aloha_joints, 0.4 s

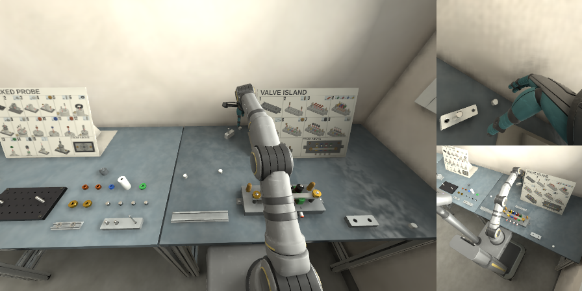R joints -5 48 -2 43 -11 55 23, 691 25 84, -1 2 -100, 96 -26 -1, 81, tips 13 -8 104, 18 86 105, 4 87 105. Torso joints 424. Base. Camera 23 156 550, 72 -2 -70, -3 -100 0
[-0.088, 0.837, -0.042, 0.752, -0.189, 0.952, 0.405, 1.00, 0.013, -0.008, 0.104, 0.018, 0.086, 0.105, 0.004, 0.087, 0.105, 0.424, 0.000, 0.000, 0.000]

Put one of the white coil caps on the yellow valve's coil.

[-0.091, 0.850, -0.051, 0.742, -0.197, 0.943, 0.405, 1.00, 0.013, -0.008, 0.104, 0.018, 0.086, 0.105, 0.004, 0.087, 0.106, 0.424, 0.000, 0.000, 0.000]
